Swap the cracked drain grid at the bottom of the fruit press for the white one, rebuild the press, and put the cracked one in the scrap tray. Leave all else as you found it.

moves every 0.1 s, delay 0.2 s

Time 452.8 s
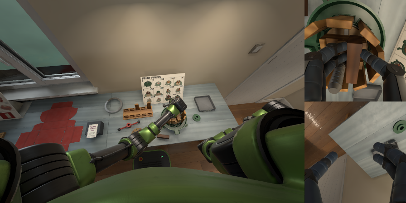C559 R661659301507598516408500538065t500458645i512541647m488540647e578651263 L540695344502600500489500599020t500516645i512480646m488480647e477644269 E494559

hold
Lt500489496i500511496m500512496
Lt500501500i500501500m500501500
Lt500501500i500498500m500498500
L499498499t500502500i500497500m500497500
L499497499t500502500i500496500m500496500
L499495499t500506500i500496500m500496500
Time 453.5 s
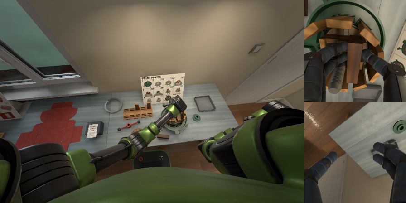C559 R661659301507598516408500538065t500458645i512541647m488540647e578651263 L540695344502600500489500599024t500519645i512478647m488478647e476644269 E494559

L499486499i500498500m500498500
L499476499i500500499
L497466494500501500500i500501500
L495463489
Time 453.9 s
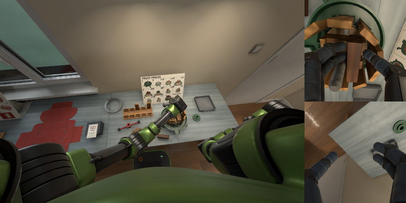C559 R661659301507598516408500538065t500458645i512541647m488540647e578651263 L540693344502600500489500599032t500524645i512475647m488475647e477644269 E494559

L494471489500502501500
hold
hold
L499497498500500500500
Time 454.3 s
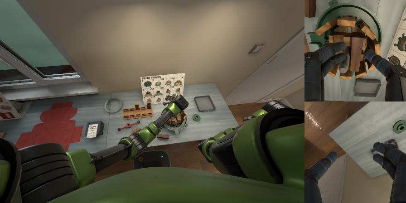C559 R661659301507598516408500538065t500458645i512541647m488540647e578651263 L539683341502600500490500599033t500525645i512475647m488475647e476645268 E494559

hold
hold
L492502487500502500500t500504500i500496500m500497500
L485505475500504500500t500510500i500490500m500491500
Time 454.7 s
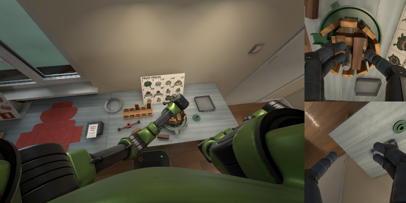C559 R661659301507598516408500538065t500458645i512541647m488540647e578651263 L539682341501600500490500600033t500525645i512475647m488475647e476645268 E494559

L477509458501507500500
L472511446501508500500
L469514439501510501500
L468517437501510501500
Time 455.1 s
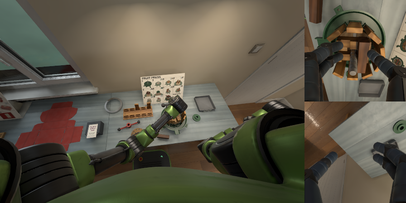C559 R661659301507598516408500538065t500458645i512541647m488540647e578651263 L535683333501600500495500600049t500534645i512467647m488468647e468650260 E494559

L468522439501510501500
L469528442500509501500
L473540449500508501500
L478551457500507501500
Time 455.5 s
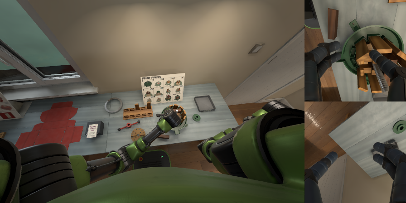C559 R661659301507598516408500538065t500458645i512541647m488540647e578651264 L526689315501600502505498600052t500535645i512466647m488466647e453655246 E494559

L483561467500505500500
L488565476500504500500
L492559485
L495548492
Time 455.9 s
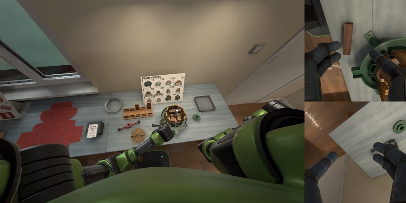C559 R662659301507598516408500538065t500458645i512541647m488540647e578651264 L519705302500600502512498599052t500535645i512466647m488466647e442656239 E494559

L497531496
hold
hold
hold
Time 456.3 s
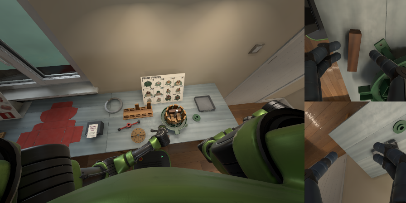C559 R662659301507598516408500538065t500458645i512541647m488540647e578651264 L518719299500600502514498599052t500535645i512466647m488466647e441656238 E494559

L499500499
hold
L500501499t500496500i500504500m500505500
L500507499t500495500i500505500m500506500
L500513499500499499500t500495500i500505500
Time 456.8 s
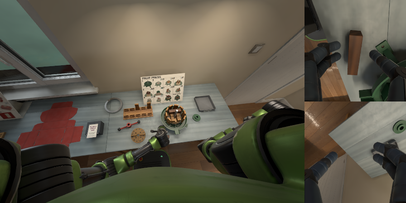C559 R662659301507598516408500538065t500458645i512541647m488540647e578651264 L517720299500600502514498599051t500535645i512466647m488466647e440656238 E494559

L500515499t500495500i500505500m500506500
L499514499t500495500i500505500m500506500
Lt500495500i500505500m500506500
L499505499t500495500i500505500m500506500
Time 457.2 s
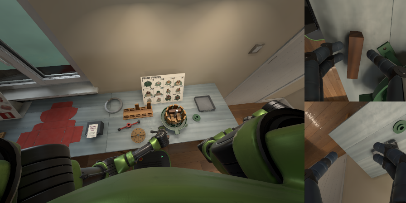C559 R662659301507598516408500538065t500458645i512541647m488540647e578651264 L518724299500600502513498599038t500528645i512472647m488474647e441656238 E494559

Lt500495500i500505500m500506499
Lt500495500i500505500m500506500
Lt500495500i500505500m500506500
Lt500495500i500505500m500502500
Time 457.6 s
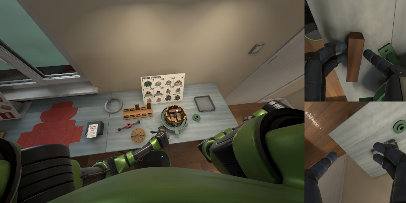C559 R662659301507598516408500538065t500458645i512541647m488540647e578651264 L518726299501600502513498599026t500522645i512478647m488480647e441656238 E494559

Lt500501500i500505500m500500499
Lt500501500i500505500
Lt500490497i500507498m500510497
Lt500479492i500512495m500517495
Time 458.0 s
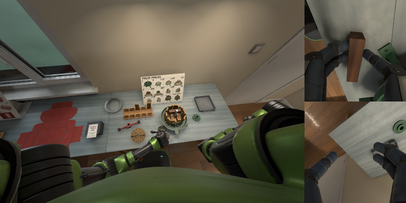C559 R662659301507598516408500538065t500458645i512541647m488540647e578651264 L518726299501600502513498599024t500522646i512482647m488480647e441656238 E494559

Lt500472487i500518492m500521492
L499499499m500521492
L499498499t500475488i500519492
L499494499t500476489m500522491
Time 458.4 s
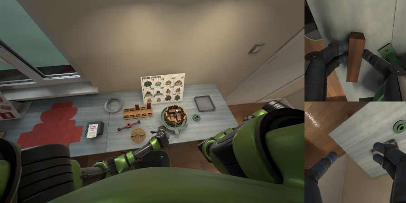C559 R662659301507598516408500538065t500458645i512541647m488540647e578651264 L518726299501600502513498599020t500519645i512482647m488482647e441656238 E494559

L500484499
L500471499
L502455500
L506443501
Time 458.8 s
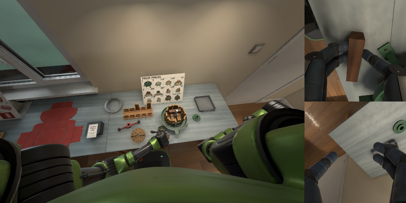C559 R662659301507598516408500538065t500458645i512541647m488540647e578651264 L518722299501600502513498599020t500519645i512482647m488482647e441656238 E494559

L518438503500498500500
L530439504500496500500
L542444505500494501500
L549450507500493501500
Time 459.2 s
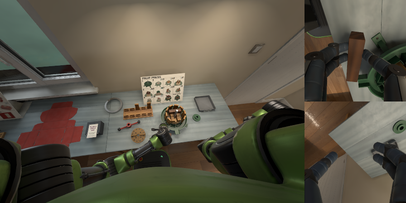C559 R662659301507598516408500538065t500458645i512541647m488540647e579651264 L522705300501600502512498599020t500519645i512482647m488482647e444656240 E494559

L551454512500492500500
L548456519500492500500
L538456530500492500500
L526456540500492500500
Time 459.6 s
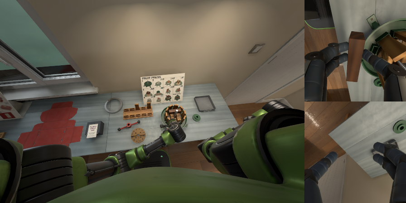C559 R661659301507598516408500538065t500458645i512541647m488540647e578651264 L537690304500600502504498600020t500519645i512482647m488482647e461654248 E494559

L513458549500492500500
L504462554500492500500
L500476551500492500500
L499493544500494500500
